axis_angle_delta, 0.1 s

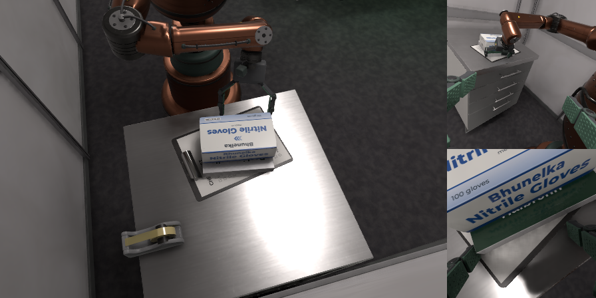R 540 -481 15, 23 -53 -82, -92 -39 -1, 138. L 438 64 279, -8 -94 -33, -100 7 4, 138. Camera 767 -987 839, -24 40 -88, 86 51 -1

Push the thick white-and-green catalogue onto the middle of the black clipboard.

right position: -3.1 -0.2 0.0; rotation: 0.03 0.07 1.00 7.0
left position: 0.0 0.0 0.0
